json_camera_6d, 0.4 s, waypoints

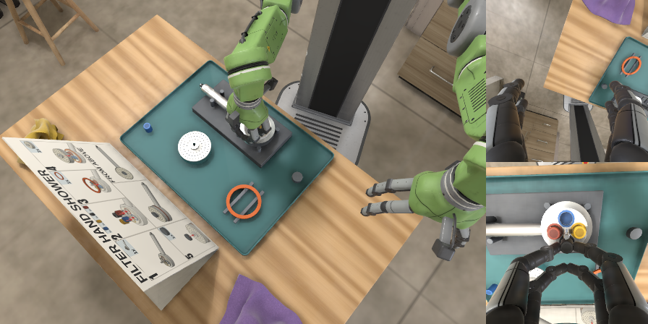R 12 -78 894, 1 38 92, 74 62 -27, 14, tips 18 -15 146, 18 15 146, -18 5 142, -18 -6 143. L 286 92 600, 1 38 92, -93 -33 15, 126, tips 18 74 147, 18 -74 147, -18 -74 147, -18 74 147. Base. Camera 887, -1 -38 -92
{"right": {"position": [0.012, -0.078, 0.894], "rotation": [0.677, -0.683, 0.276, 0.736, 0.622, -0.265], "gripper": 0.014, "thumb": [0.018, -0.015, 0.146], "index": [0.018, 0.015, 0.146], "middle": [-0.018, 0.005, 0.142], "ring": [-0.018, -0.006, 0.143]}, "left": {"position": [0.286, 0.092, 0.600], "rotation": [-0.366, 0.862, -0.350, -0.931, -0.334, 0.149], "gripper": 0.126, "thumb": [0.018, 0.074, 0.147], "index": [0.018, -0.074, 0.147], "middle": [-0.018, -0.074, 0.147], "ring": [-0.018, 0.074, 0.147]}, "base": [0.000, 0.000, 0.000]}

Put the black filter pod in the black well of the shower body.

{"right": {"position": [0.011, -0.075, 0.899], "rotation": [0.677, -0.683, 0.276, 0.736, 0.623, -0.265], "gripper": 0.000, "thumb": [0.018, 0.000, 0.139], "index": [0.018, -0.006, 0.136], "middle": [-0.018, -0.006, 0.136], "ring": [-0.018, 0.005, 0.137]}, "left": {"position": [0.286, 0.092, 0.600], "rotation": [-0.366, 0.862, -0.351, -0.931, -0.334, 0.149], "gripper": 0.126, "thumb": [0.018, 0.074, 0.147], "index": [0.018, -0.074, 0.147], "middle": [-0.018, -0.074, 0.147], "ring": [-0.018, 0.074, 0.147]}, "base": [0.000, 0.000, 0.000]}
